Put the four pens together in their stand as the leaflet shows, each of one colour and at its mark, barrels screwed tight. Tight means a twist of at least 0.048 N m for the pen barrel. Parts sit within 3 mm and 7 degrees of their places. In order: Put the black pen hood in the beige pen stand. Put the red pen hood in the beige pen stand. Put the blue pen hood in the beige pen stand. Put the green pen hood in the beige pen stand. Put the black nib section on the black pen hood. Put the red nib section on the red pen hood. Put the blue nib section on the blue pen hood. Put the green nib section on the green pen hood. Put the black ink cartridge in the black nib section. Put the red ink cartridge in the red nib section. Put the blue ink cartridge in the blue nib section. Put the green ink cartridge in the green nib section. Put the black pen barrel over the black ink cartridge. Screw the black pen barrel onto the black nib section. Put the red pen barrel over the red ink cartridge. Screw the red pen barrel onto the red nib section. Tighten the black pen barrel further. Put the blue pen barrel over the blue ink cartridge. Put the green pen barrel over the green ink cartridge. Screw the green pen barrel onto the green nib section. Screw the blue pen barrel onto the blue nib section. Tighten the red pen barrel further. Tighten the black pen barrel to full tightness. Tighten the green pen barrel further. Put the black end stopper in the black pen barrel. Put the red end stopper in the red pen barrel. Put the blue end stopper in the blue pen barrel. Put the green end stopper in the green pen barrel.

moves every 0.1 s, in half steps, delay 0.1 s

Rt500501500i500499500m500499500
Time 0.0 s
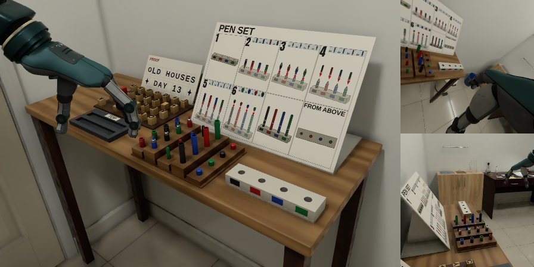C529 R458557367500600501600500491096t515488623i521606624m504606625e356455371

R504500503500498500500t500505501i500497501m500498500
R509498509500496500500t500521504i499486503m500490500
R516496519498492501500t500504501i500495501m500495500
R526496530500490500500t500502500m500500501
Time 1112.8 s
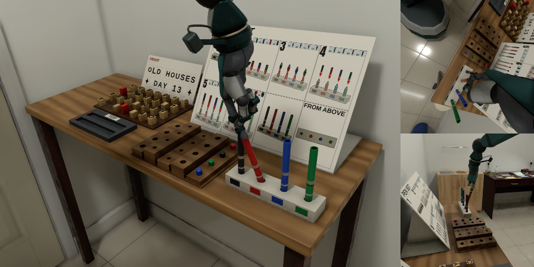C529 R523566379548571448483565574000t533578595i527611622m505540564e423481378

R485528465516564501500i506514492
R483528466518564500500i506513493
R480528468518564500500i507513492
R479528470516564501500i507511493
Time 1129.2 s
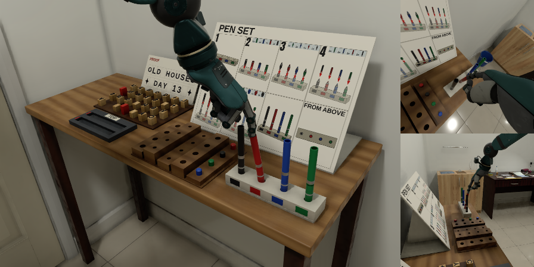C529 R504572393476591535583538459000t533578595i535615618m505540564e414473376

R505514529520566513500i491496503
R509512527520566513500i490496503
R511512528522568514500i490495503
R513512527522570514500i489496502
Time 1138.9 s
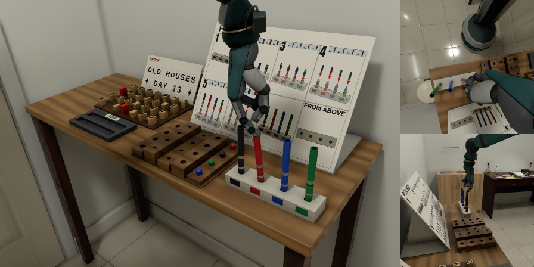C529 R532565392575566497434575509000t533578595i528605623m505540564e428487381

R492514497i501513495
Ri502515494
Ri503516494
Ri504517493
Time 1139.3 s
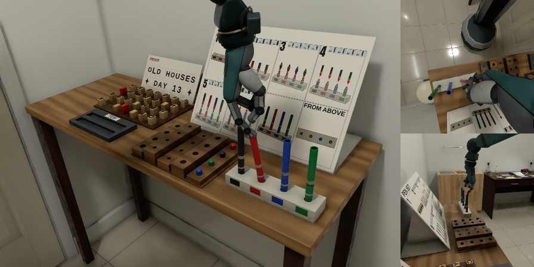C529 R530566391575566497435575509000t533578595i526604623m505540564e426485381

Ri504517493
hold
Ri505518492
hold
Ri506519491
Ri506520491
R499514494500504500500i506521490
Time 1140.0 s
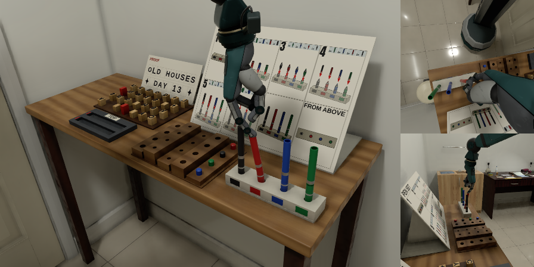C529 R531565392575566497435575509000t533578595i527605623m505540564e426485381

R500516487504522500500
R500516478507540501500
R499518471510552502500
R499520470512554501500i506520489
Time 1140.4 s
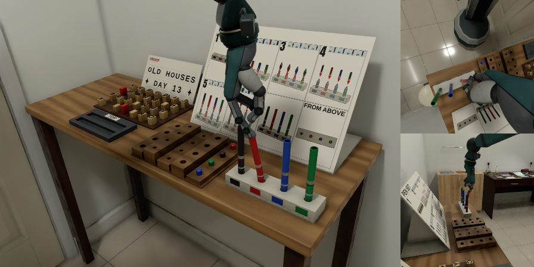C529 R531565388572567482439574529000t533578595i527607623m505540564e427486380

R496520469512556501500i507520489
R494520470512556501500i507521488
R493522468512554501500
R491522469512554501500i508520489
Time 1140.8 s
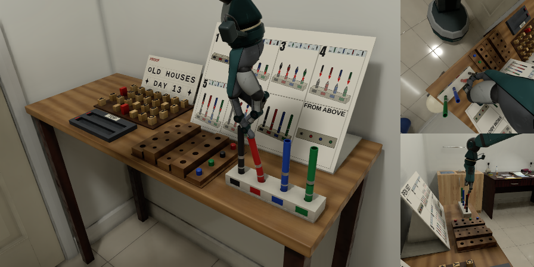C529 R529566384562570463453570553000t533578595i527609621m505540564e428487380

R490524469512554501500i508518490
R487524469510554502500i509517490
R484524468510554502500i509517490
R484524468510554502500i509514492
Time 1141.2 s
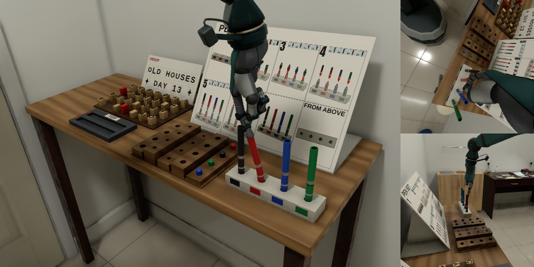C529 R527566379543574448477565573000t533578595i527613619m505540564e428488378

R483524470510552502500i510512494
R482524471510552502500
R481526474510554502500
R479526475510554502500i510513492
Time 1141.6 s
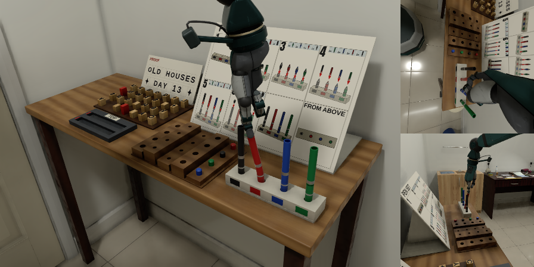C529 R522567377521578442508558581000t533578595i529615619m505540564e428487377

R479528475511552504500i509511493
R478528477511552504500
R477528480511554504500
R477528480512554505500i507507496
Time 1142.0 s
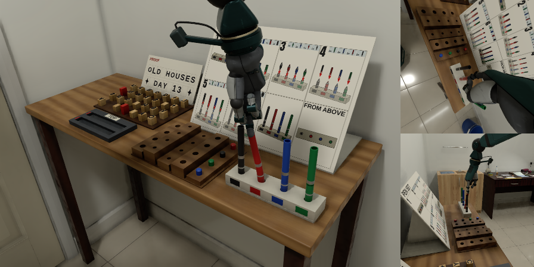C529 R517568376499583445540551576000t533578595i531617618m505540564e426484376

R478528482510554506500i506506497
R480528485510552506500
R479530488510552506500i505505497
R478530491511554508500i504504497
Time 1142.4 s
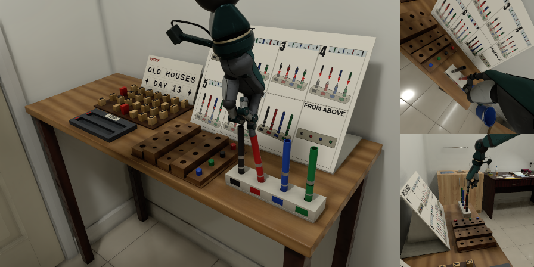C529 R513569378480588457567544560000t533578595i532618619m505540564e423482375

R478528495511554508500
R479528499512554510500i502502498
R482526500512554510500
R485524501512550510500i501499501
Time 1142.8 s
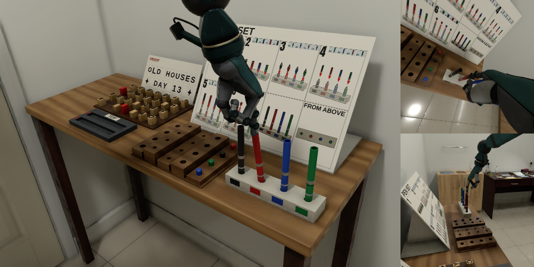C529 R508570382466592479587539530000t533578595i534621616m505540564e420478375

R491522495507532510500i500496503
R493520490i499495503
Ri498493503
Ri498493503
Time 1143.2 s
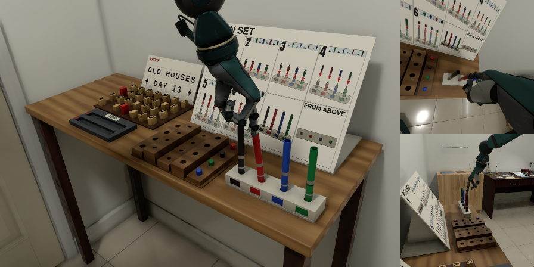C529 R507571383464592488590538519000t533578595i534619617m505540564e419478375

Ri497494503
Ri497494502
R496520491499502512500i496493503
R493522499503520512500i495489504
